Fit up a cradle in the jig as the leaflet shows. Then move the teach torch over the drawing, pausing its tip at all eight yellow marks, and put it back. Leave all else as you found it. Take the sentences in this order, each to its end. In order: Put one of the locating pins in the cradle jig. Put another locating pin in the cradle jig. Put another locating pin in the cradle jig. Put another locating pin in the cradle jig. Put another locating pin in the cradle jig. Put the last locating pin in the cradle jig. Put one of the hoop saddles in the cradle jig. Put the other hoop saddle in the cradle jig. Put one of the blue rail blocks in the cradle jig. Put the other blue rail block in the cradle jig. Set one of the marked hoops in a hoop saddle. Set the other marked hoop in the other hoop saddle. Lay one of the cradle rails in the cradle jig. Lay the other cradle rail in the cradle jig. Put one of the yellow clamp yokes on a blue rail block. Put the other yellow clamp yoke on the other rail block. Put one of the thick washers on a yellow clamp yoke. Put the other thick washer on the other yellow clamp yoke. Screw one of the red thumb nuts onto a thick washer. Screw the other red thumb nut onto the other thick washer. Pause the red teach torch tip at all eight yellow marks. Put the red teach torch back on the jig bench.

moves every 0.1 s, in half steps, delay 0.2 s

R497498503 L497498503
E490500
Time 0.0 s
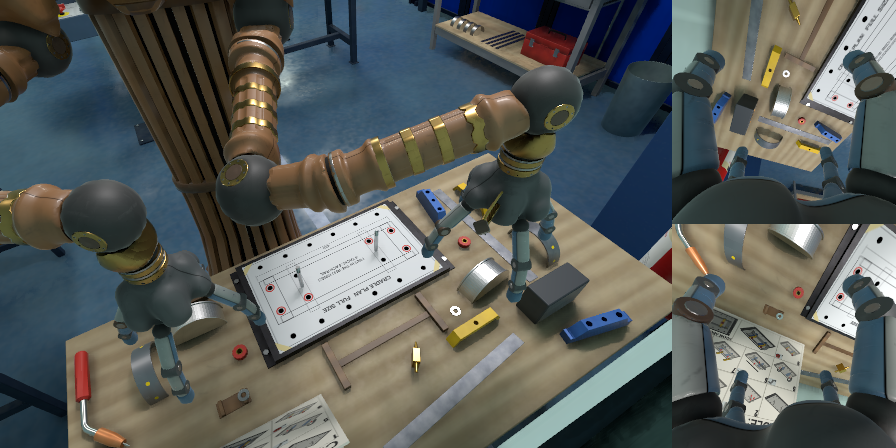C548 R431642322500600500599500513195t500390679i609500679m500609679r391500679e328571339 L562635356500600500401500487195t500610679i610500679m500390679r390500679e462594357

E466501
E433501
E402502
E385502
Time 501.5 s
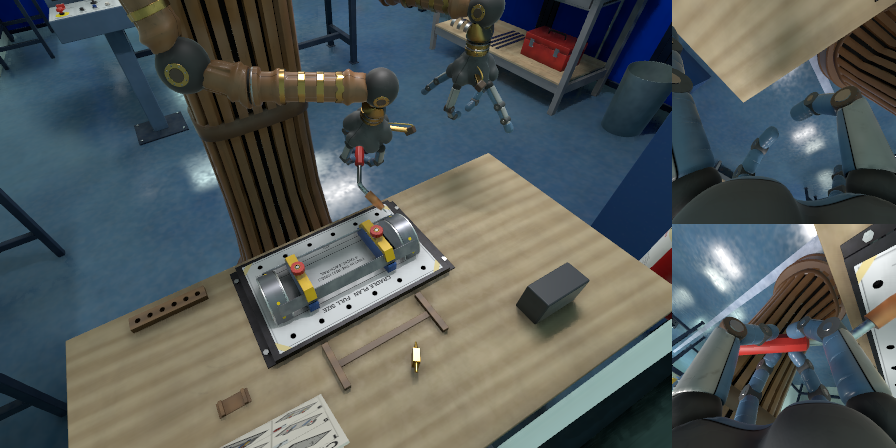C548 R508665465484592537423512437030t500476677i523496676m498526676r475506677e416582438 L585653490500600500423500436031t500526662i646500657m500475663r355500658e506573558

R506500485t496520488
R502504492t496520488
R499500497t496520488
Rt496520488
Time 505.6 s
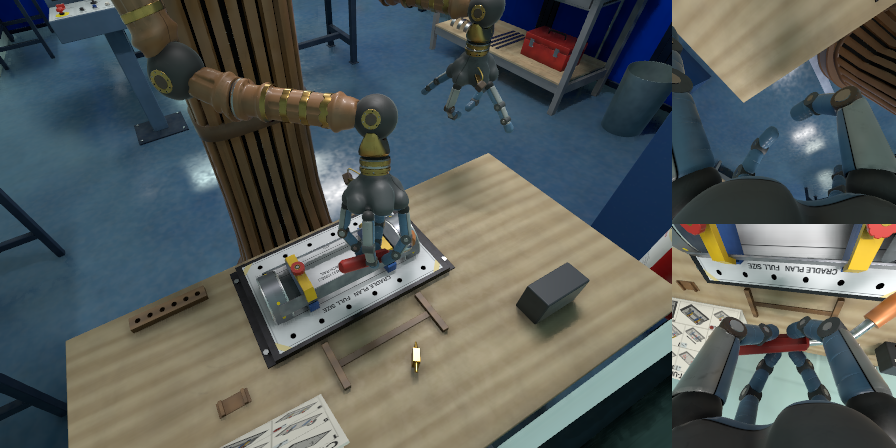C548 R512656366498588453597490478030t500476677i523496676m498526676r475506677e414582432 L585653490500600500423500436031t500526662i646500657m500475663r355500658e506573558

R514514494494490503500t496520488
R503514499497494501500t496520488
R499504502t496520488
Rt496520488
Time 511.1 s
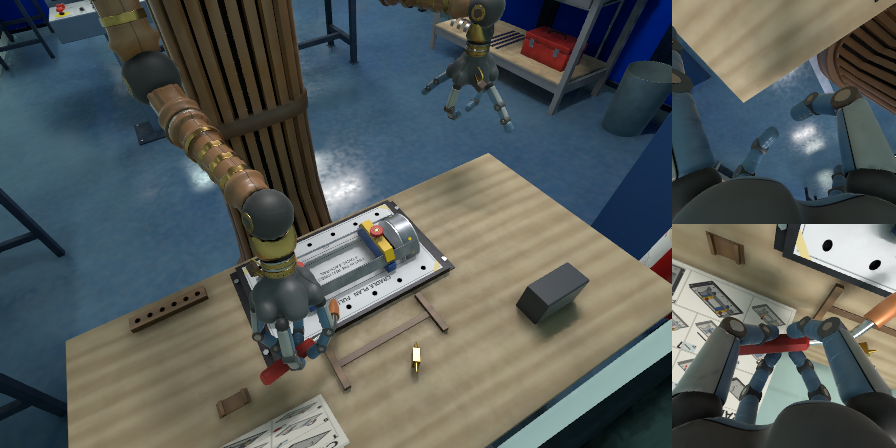C548 R467668318508590456600493503030t500476677i523496676m498526676r475506677e400584431 L585653490500600500423500436031t500526662i646500657m500475663r355500658e506573558

R426502465t496520488
R445510480t496520488
R462520495499500502500t496520488
R478518502t496520488
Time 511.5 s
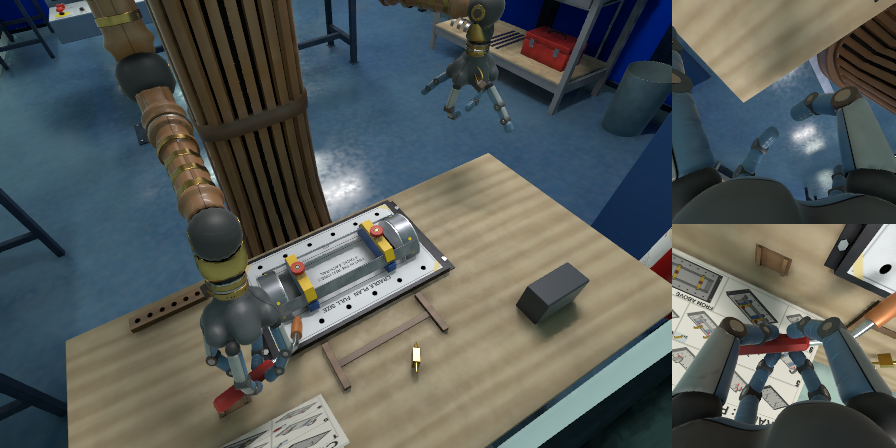C548 R450668309508589455600494506030t500476677i523496676m498526676r475506677e397585431 L585653490500600500423500436031t500526662i646500657m500475663r355500658e506573558

R492506502t496520488
Rt496520488
Rt496520488
Rt496520488
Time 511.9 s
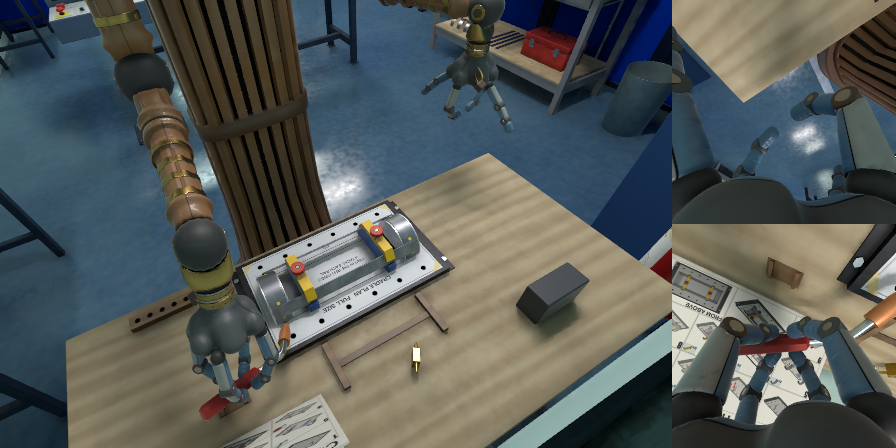C548 R446671309508589455600494506030t500476677i523496676m498526676r475506677e397585432 L585653490500600500423500436031t500526662i646500657m500475663r355500658e506573558

R496502507t496520488
R492506516t496520488
R490508519t496520488
R492504516501500498500t496520488
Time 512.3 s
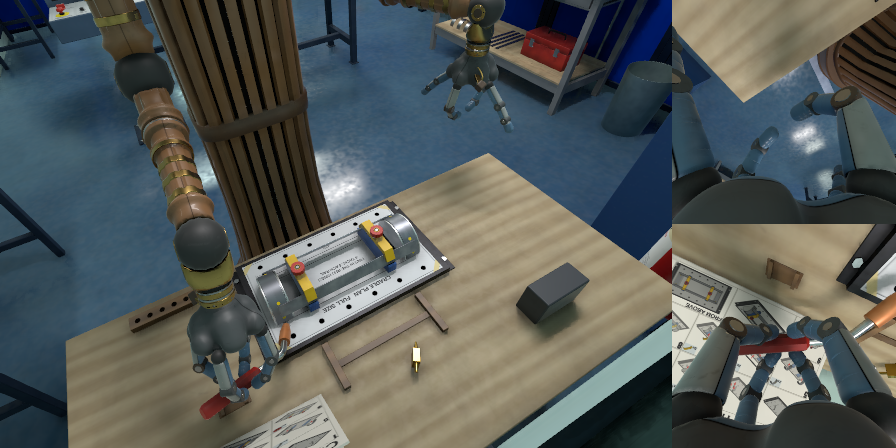C548 R446672309508589455600495506030t500476677i523496676m498526676r475506677e397585432 L585653490500600500423500436031t500526662i646500657m500475663r355500658e506573558

R495500509t496520488
Rt496520488
Rt496520488
Rt496520488
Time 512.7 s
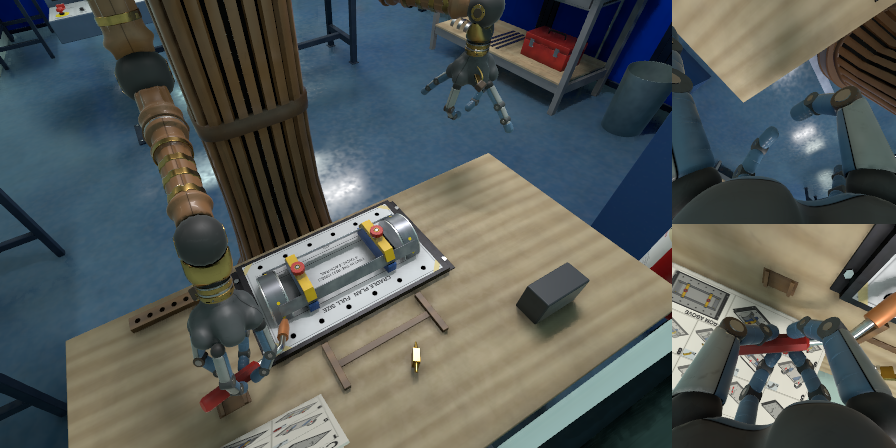C548 R445673313508589455600494506030t500476677i523496676m498526676r475506677e396585435 L585653490500600500423500436031t500526662i646500657m500475663r355500658e506573558

Rt496520488
Rt496520488
Rt496520488
R499494497t496520488
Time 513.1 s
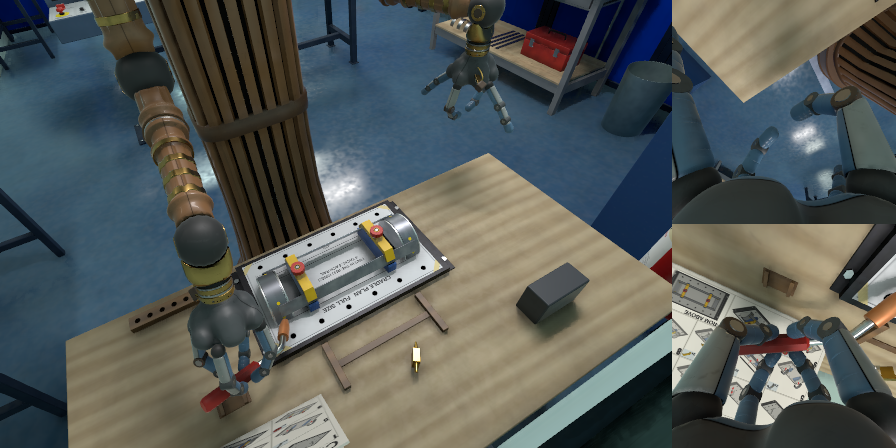C548 R445673313508589455600494506030t500476677i523496676m498526676r475506677e396585435 L585653490500600500423500436031t500526662i646500657m500475663r355500658e506573558

R503488490t496520488
R502478492t496520488
R496470503t496520488
R491466513t496520488
R492464516t496520488
